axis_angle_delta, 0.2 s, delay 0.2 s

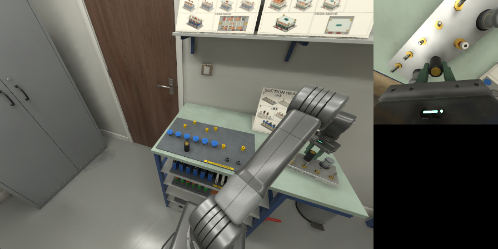R 585 -418 952, 0 0 -100, 75 66 0, 33. Base. Camera -87 28 1533, 73 28 -63, 36 -93 0

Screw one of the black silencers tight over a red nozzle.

position: 0.1 0.1 0.1; rotation: 0.00 0.00 -1.00 33.9; gripper: 2.3
base: 0.0 0.0 0.0
